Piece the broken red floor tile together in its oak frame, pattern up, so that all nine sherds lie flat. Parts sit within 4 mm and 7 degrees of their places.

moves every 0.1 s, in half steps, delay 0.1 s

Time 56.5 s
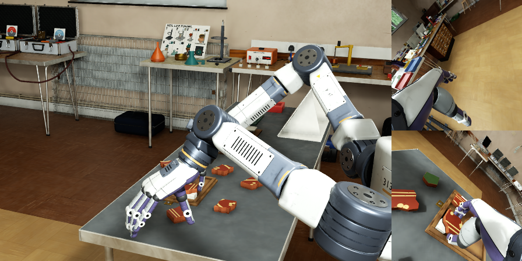C518 R497664609499600500404499528045t516515624i524576625m506575625r490543556l478542551e585565606 L485620466500600500596500528096t515512623i521394624m504394625r487393622l472396602e559587408

R500510500
R500506500
hold
Rt501523496
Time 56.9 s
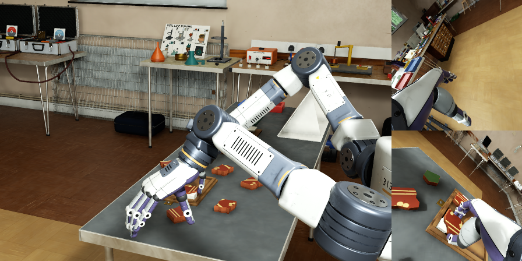C518 R497666610500600500404500528045t516515624i524576625m506575625r490543556l478542551e585566606 L485620466500600500596500528096t515512623i521394624m504394625r487393622l472396602e559587408

R500500500
hold
hold
R501500498500498500500
hold
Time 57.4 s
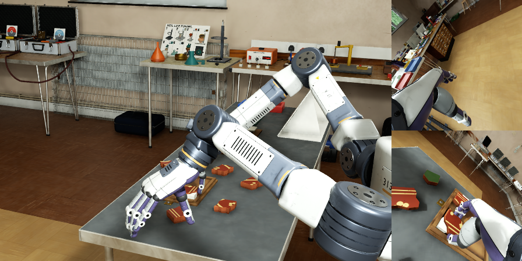C518 R497666610500600500404499528045t516515624i524576625m506575625r490543556l478542551e585566606 L485620466500600500596500528096t515512623i521394624m504394625r487393622l472396602e559587408

R502500497500498500500
hold
R501500498
R501502498
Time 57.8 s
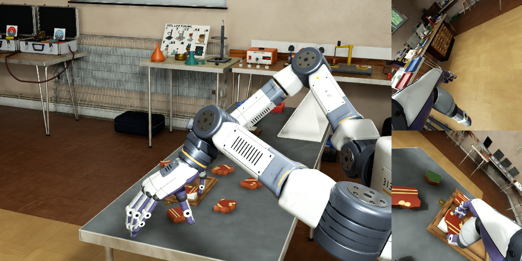C518 R497666609500600500404499527045t516515624i524576625m506575625r490543556l478542551e585566606 L485620466500600500596500528096t515512623i521394624m504394625r487393622l472396602e559587408

hold
R500502500
hold
R500502500
hold
R500504500
R500500500
hold
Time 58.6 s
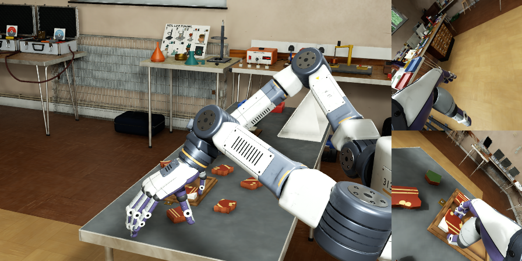C518 R497666609500600500404500527045t516516624i524576625m506576625r490543556l478542551e585567607 L485620466500600500596500528096t515512623i521394624m504394625r487393622l472396602e559587408

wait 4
Rt500511499i499494499m500495499
Rt500501500i500499500m500499500
Rt500498500i500502500m500502500
Rt500497500i500504500m500504500
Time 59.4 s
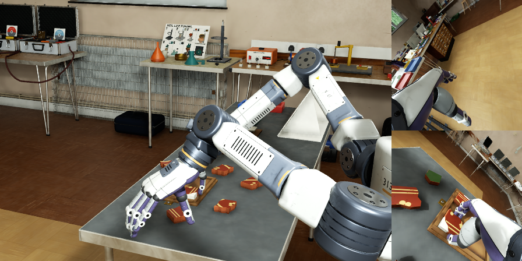C518 R497666609500600500404500527048t515514625i524577625m506576625r490543556l478542551e585567607 L485620466500600500596500528096t515512623i521394624m504394625r487393622l472396602e559587408

hold
hold
Rt500496500i500505500m500505500r500500503l500499501
Ri500504500r500497506l500498505
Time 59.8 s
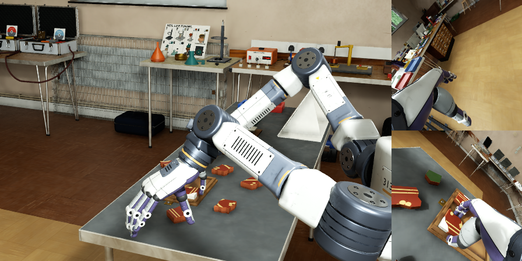C518 R497666609500600500404500527055t515511625i524582625m506581625r490543557l478541551e585567607 L485620466500600500596500528096t515512623i521394624m504394625r487393622l472396602e559587408

Rr500499504l500499504
Rr500498504l501499506
R500498500r500498503
R500492500r500498503l501499504
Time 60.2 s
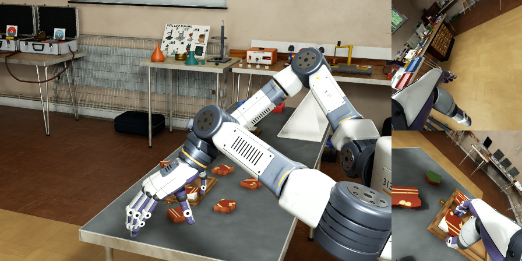C518 R497666609500600500404500527061t515508625i524584625m506584625r490540563l479539558e585567607 L485620466500600500596500528096t515512623i521394624m504394625r487393622l472396602e559587408

R500482500t500501500r500500502l500500502
R500470500l500500501
R500470500r500501501
Rr500500501
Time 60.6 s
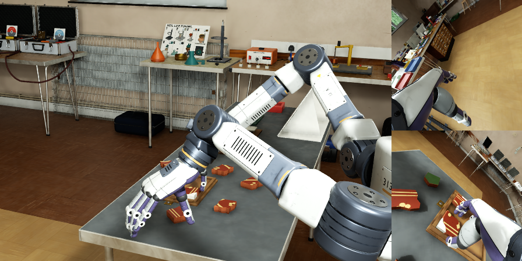C518 R497662609499600500404499527060t515509625i524584625m506584625r490540565l479539559e586563604 L485620466500600500596500528096t515512623i521394624m504394625r487393622l472396602e559587408

Rr500500501
hold
hold
R500490500
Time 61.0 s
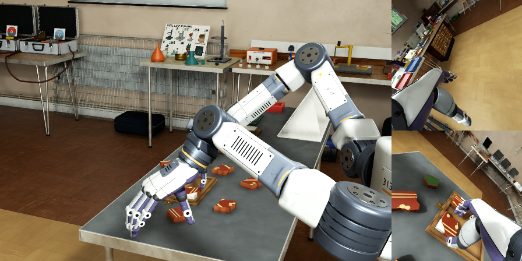C518 R497661609500600500404499527060t515509625i524584625m506584625r490540566l479539559e586563604 L485620466500600500596500528096t515512623i521394624m504394625r487393622l472396602e559587408

R500478497t500499500i500501500m500501500
R496474485501508498500e492472477
R492478470501518498500t500498500i500502500m500502500
R490488456502528497500
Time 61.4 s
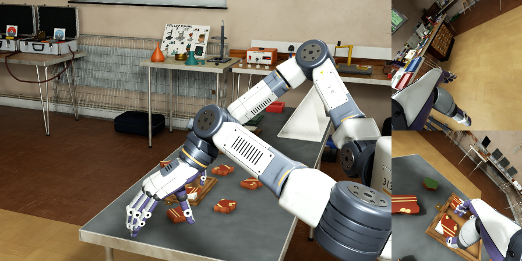C518 R496657606500600501405500532062t515508625i524585625m506585625r490540566l479539559e585558601 L485619466500600500596500528096t515512623i521394624m504394625r487393622l472396602e559587408

R487496449504532498500t500498500i500502500m500502500
R486502448504534498500
R486502448503534500500t500497500i500502500m500502500e458498477
R487502446504534498500t500498500m500502500
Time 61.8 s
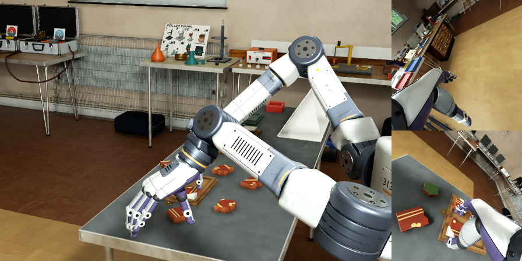C518 R494656596502600503415500553066t515506625i524587625m506587625r490540566l479539559e578557596 L485620466500600500596500528096t515512623i521394624m504394625r487393622l472396602e559587408

R485502445504534498500t500497500i500503500m500503500e452504478
R485502445502534497500m500502500
R486504448502534497500t500498500i500502500m500502500e449514478
R486502448502532497500e449518478
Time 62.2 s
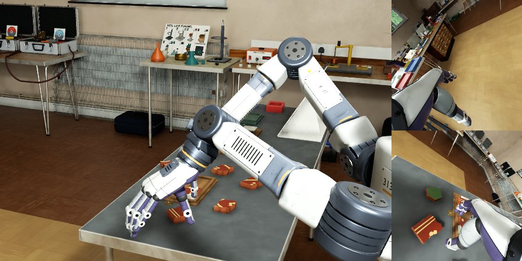C518 R491657585504600505430500572072t515503625i524590625m506590625r490540566l479539559e567558591 L485620466500600500596500528096t515512623i521394624m504394625r487393622l472396602e559587408

R486504448502532497500t500498500i500502500m500502500e451524482
R487510453502530497500e448526483
R489518460501524498500e453530486
R495524476500514497500
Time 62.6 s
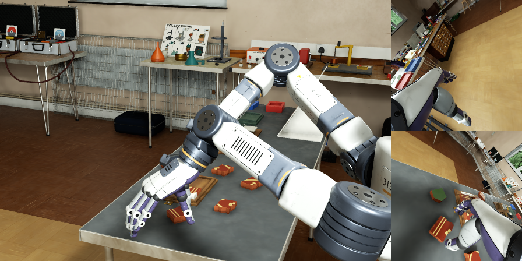C518 R489659575507600505446500584075t515502625i524592625m506592625r490540566l479539559e557563587 L485620466500600500596500528096t515512623i521394624m504394625r487393622l472396602e559587408

R499526492
R500516500
R500506500
hold
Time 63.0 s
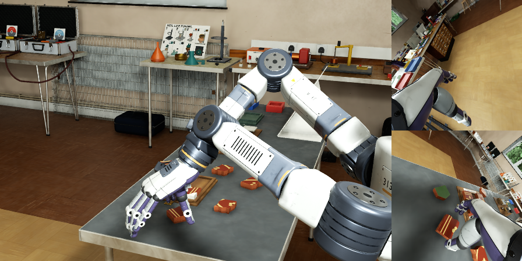C518 R488662574508600504448500586075t515502625i524592625m506592625r490540566l479539559e555565587 L485620466500600500596500528096t515512623i521394624m504394625r487393622l472396602e559587408

hold
R500506500t500502500i500499500m500498500
R499514502500500503500t500508500i499496500m500495500r500501498l500500498
R500524503t500502500i500499500m500498500r500501500l500499500
R502528501t500508500i500495500m500495500r500500498l500500499
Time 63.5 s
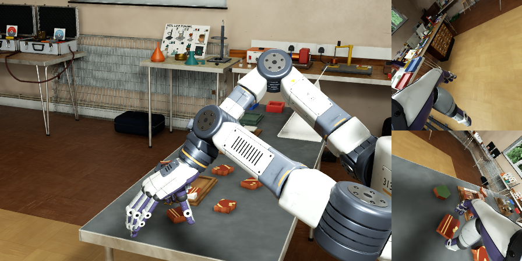C518 R488664575507600505448500586068t515506625i524590625m506589625r490541565l479539558e554566587 L485620466500600500596500528096t515512623i521394624m504394625r487393622l472396602e559587408

R502526501500502500500t500501500i500498500m500498500r500500501l500500501
R500520500t500509500i500495500m500495500r500500499l500501499
R500510500t500497500i500501500m500502500r500500502l500500501
Rt500496500
